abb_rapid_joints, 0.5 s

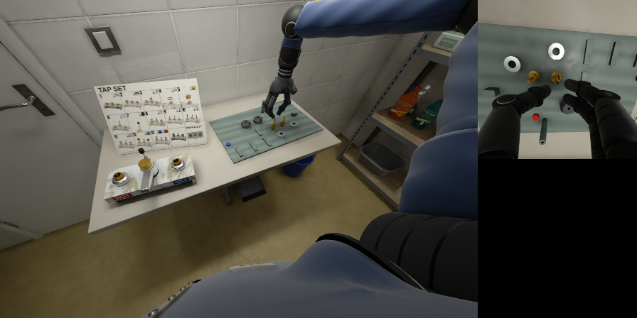R joints 119 51 -123 101 -76 19 37, 757 -401 110, -3 6 -100, -16 98 6, 22, tips 0 -23 176, 15 21 178, -15 21 178. Torso joints 579. Base. Camera 130 -28 590, 62 -18 -77, -28 -96 0
MoveAbsJ [118.9,51.4,-122.6,101.0,-76.0,18.6,37.2], vmax, fine, tool0;
g_MoveTo 21.9;
Set_thumb [0.0,-23.0,176.4];
Set_index [15.2,21.5,177.9];
Set_middle [-15.2,21.2,178.1];
Set_torso [578.9];
Set_base [0.0,0.0,0.0];

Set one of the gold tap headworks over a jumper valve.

MoveAbsJ [116.7,51.5,-122.6,101.1,-74.4,16.8,37.7], vmax, fine, tool0;
g_MoveTo 22.0;
Set_thumb [0.0,-23.1,176.4];
Set_index [15.2,21.6,177.8];
Set_middle [-15.2,21.1,178.0];
